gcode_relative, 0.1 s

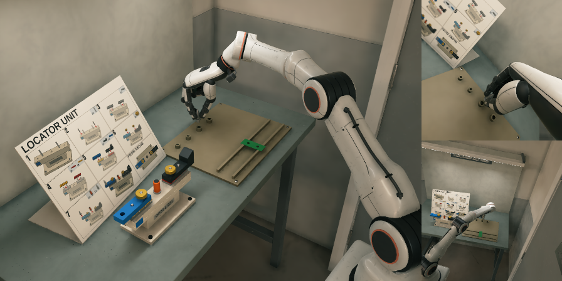R 834 -212 74, 4 2 -100, 89 45 5, 2, tips 21 53 177, 35 75 178, 8 77 177, -14 59 80, -31 59 73. Camera -33 748 882, 52 -62 -58, -76 -65 0

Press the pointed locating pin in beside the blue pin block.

G91 G1 X-1.8 Y4.8 Z7.8 A0.0 B0.0 C0.0 S0.0
